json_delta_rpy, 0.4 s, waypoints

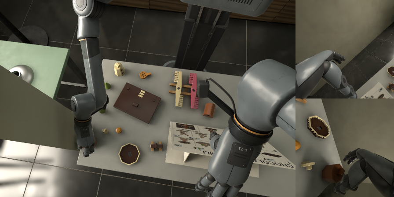R 641 -389 83, 22 -36 -91, 85 52 0, 80, tips 17 -1 124, 28 94 124, 6 95 125, -13 40 67. L 612 38 497, 0 0 -100, -100 0 0, 96, tips 17 13 122, 29 -106 123, 6 -107 125, -18 -107 121. Base. Camera 647 -84 957, -29 -10 -95, -27 96 -2

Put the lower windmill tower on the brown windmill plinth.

{"right": {"position": {"x": 0.6, "y": -4.0, "z": -41.5}, "rotation": {"roll": 0.4, "pitch": -0.3, "yaw": 0.0}, "thumb": {"thumb_x": 0.1, "thumb_y": -0.2, "thumb_z": 0.0}, "middle": {"middle_x": 0.0, "middle_y": 0.5, "middle_z": -0.1}, "ring": {"ring_x": 0.0, "ring_y": -0.1, "ring_z": 0.3}}, "left": {"position": {"x": -0.4, "y": -0.5, "z": 0.3}}, "base": {"forward": -0.1, "left": 0.0, "turn_left": 0.0}}
